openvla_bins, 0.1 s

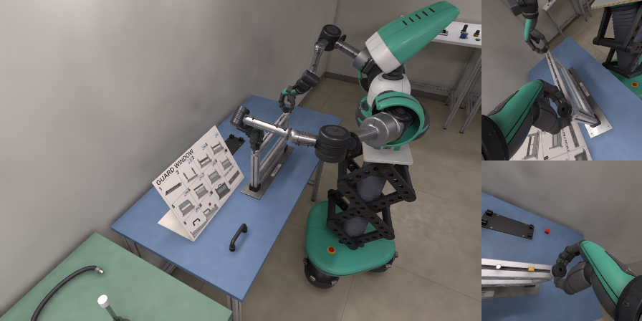R 225 -251 1462, 1 76 66, -59 -52 61, 26, tips 12 27 124, 24 67 126, 7 68 125, -10 43 56, -22 42 51. L 62 -62 1245, 1 76 66, -47 58 -66, 25, tips 19 -27 124, 23 -68 126, 6 -67 125, -10 -43 56, -22 -42 50. Base. Camera 1791, -1 -76 -65

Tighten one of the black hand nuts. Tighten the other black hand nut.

128 128 128 128 128 128 29 124 121 130 129 131 129 128 132 130 128 128 128 128 128 128 128 128 128 128 128 128 28 132 136 132 129 123 130 128 124 129 128 128 128 128 128 128 128 128 128
